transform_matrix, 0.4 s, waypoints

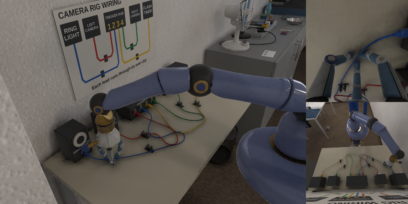R 610 334 797, 0 -1 -100, 76 -65 0, 19, tips 0 -17 147, 15 9 147, -15 9 147. Base. Camera 72 730 1456, 53 -66 -54, -80 -60 -5
matrix: 0.648 0.761 0.000 0.610 0.761 -0.648 -0.005 0.334 -0.004 0.003 -1.000 0.797; gripper: 0.019; thumb: 0.000 -0.017 0.147; index: 0.015 0.009 0.147; middle: -0.015 0.009 0.147
base: 0.000 0.000 0.000

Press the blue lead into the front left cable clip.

matrix: 0.641 0.767 0.000 0.610 0.767 -0.641 -0.005 0.334 -0.004 0.003 -1.000 0.798; gripper: 0.009; thumb: 0.000 -0.010 0.145; index: 0.008 0.005 0.144; middle: -0.009 0.005 0.144
